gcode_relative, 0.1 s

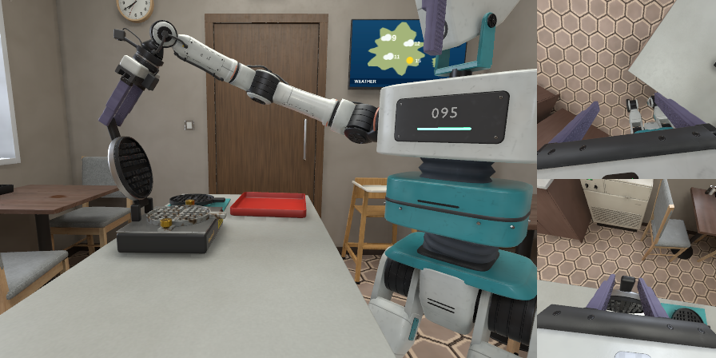R 601 -647 320, 42 -38 -83, -67 -74 0, 52. L 475 157 387, 0 0 -100, 0 -100 0, 128. Base. Camera 829 217 290, -67 -73 -15, -74 67 1

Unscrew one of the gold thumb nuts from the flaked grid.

T1 G91 G1 X-8.0 Y10.5 Z0.5 A0.9 B1.1 C0.0 S51.9
